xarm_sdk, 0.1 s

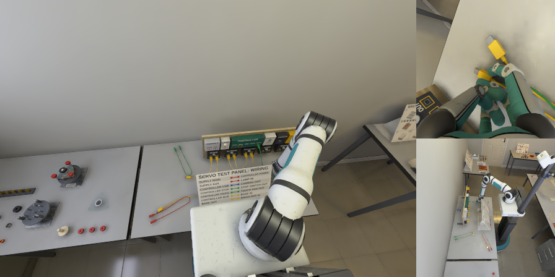R 409 -397 818, 14 -43 -89, 33 87 -37, 26, tips 0 32 86, 19 -7 146, -3 -10 125, -12 16 147, 18 6 102. Base. Camera 16 173 1875, 59 -9 -80, -14 -99 0
arm.set_servo_cartesian([408.9, -397.0, 818.2, -157.6, 15.2, 165.2])
arm.set_gripper_position(138)
arm.move_thumb(0.0, 32.1, 85.9)
arm.move_index(19.3, -6.5, 146.5)
arm.move_middle(-3.5, -10.0, 124.6)
arm.move_ring(-11.8, 15.8, 147.0)
arm.move_little(18.0, 5.7, 102.1)
base.move(0.0, 0.0, 0.0)

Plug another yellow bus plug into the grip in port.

arm.set_servo_cartesian([409.1, -396.7, 817.7, -157.6, 15.3, 165.2])
arm.set_gripper_position(168)
arm.move_thumb(0.0, 28.5, 99.8)
arm.move_index(19.6, -6.4, 146.6)
arm.move_middle(-13.0, -18.2, 106.5)
arm.move_ring(-11.7, 17.2, 146.7)
arm.move_little(20.5, 7.2, 90.5)
